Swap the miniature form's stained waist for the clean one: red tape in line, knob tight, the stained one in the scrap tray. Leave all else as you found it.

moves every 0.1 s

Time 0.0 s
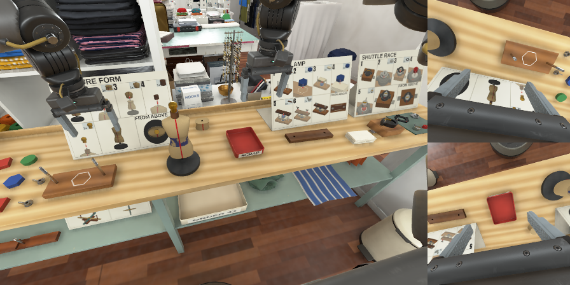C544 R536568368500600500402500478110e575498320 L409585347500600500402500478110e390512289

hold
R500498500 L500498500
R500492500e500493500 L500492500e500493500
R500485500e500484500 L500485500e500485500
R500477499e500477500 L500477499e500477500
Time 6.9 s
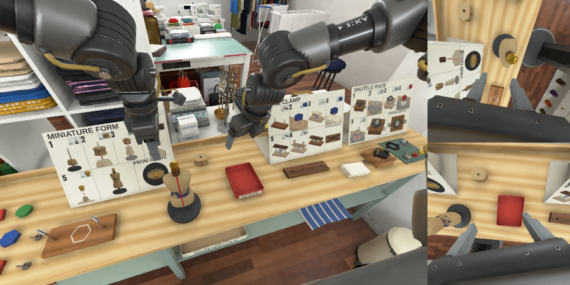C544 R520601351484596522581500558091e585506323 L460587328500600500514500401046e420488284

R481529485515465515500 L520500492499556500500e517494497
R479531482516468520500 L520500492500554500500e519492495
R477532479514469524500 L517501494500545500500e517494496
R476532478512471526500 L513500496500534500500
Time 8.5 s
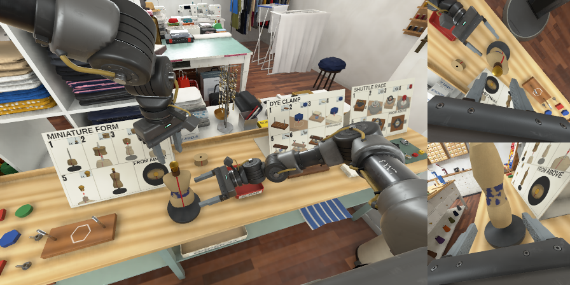C544 R483640328406526477476500597091e596581328 L469587324500600500432500426046e429485282

hold
R491503499 L500505501500504500500
R482505498 L500510501500508501500
R475506496 L501516501500512501500e502510510
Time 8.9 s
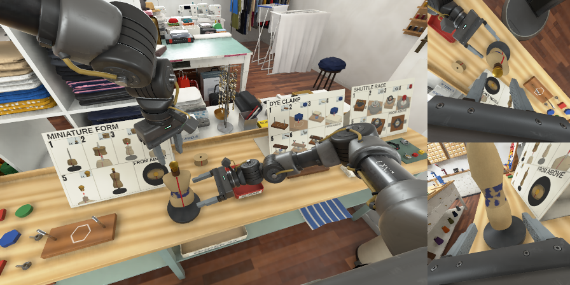C544 R480641327406526477476500597091e594582329 L469589324500600500429500430046e429486283

R474505496 L501519501500514500500e498514513
R474503495 L501520501500512500500e497514513
R476502494 L500519502500508500500e500512511
R479501494 L500517501e501510509
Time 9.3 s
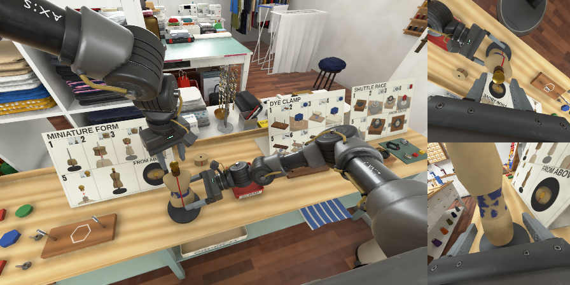C544 R470643325406526477476500597091e586585330 L470597325500600500419500441046e429491288

R483500494 L500515500e501509507
R489499497 L500510499e501506505
Le500502502
hold
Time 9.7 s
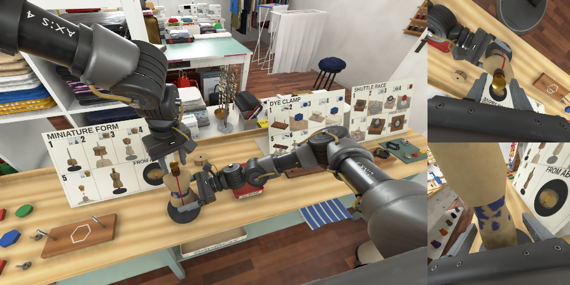C544 R465643324406526477476500597091e582587331 L470601325500600500418500442046e429494290

R501500500500500500460 L500500500500500500460
R501500500500500500460 L500500500500500500460
R500500500500500500460 L500500500500500500460
R500500500500500500460 L500500500500500500471
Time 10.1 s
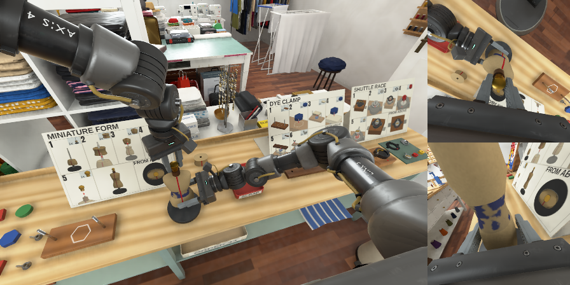C544 R465643324406526477476500597059e582587331 L469601325500600500418500442025e429494290

R499500501500500500460
R499500501500500500490
R499500501500500500490
R499500501500500500490
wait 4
L500499500500477500500
L500499500500453500500
